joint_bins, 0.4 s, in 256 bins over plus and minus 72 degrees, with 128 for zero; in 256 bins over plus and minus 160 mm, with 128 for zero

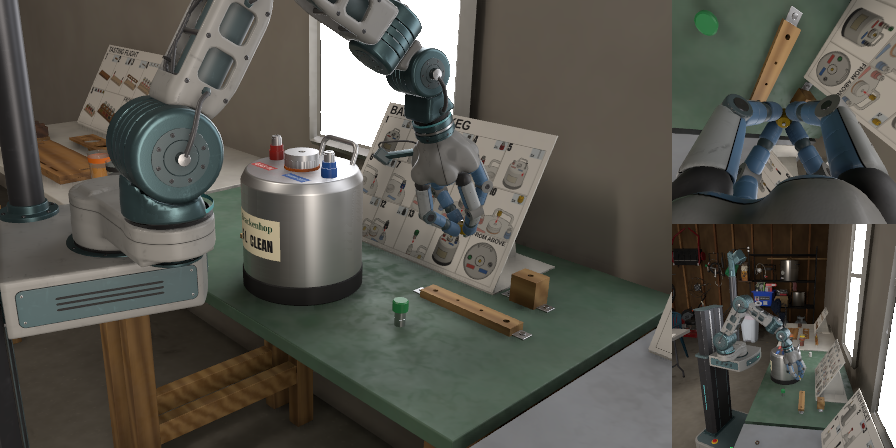R joints 77 -85 23 108 2 27 9, 566 -107 165, 37 2 -93, 93 -4 37, 13, tips 0 -16 157, 16 0 157, 0 16 157, -16 0 157. Torso joints 591. Base. Camera -64 -1020 554, 39 86 -34, 91 -41 1

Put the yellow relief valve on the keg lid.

125 117 106 134 128 144 97 0 128 128 128 128 128 128 128 128 128 128 128 128 128 128 128 128
